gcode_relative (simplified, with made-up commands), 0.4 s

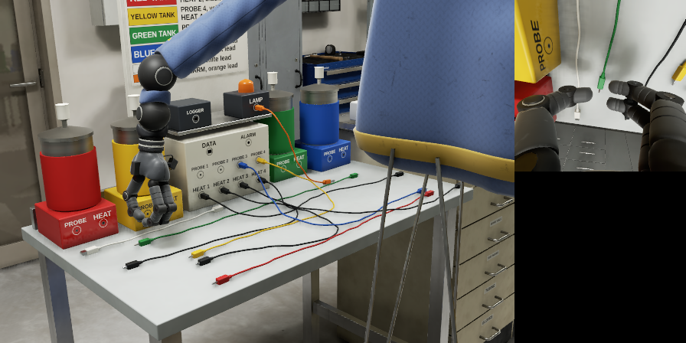R 813 37 54, 3 17 -98, -100 5 -3, 22, tips 0 -23 159, 15 22 160, -15 22 160. Base. Camera -270 896 575, 62 -73 -28, -77 -64 -3

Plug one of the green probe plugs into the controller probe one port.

G91 G1 X-1.0 Y0.7 Z-10.4 A0.0 B0.3 C1.0 S22.4
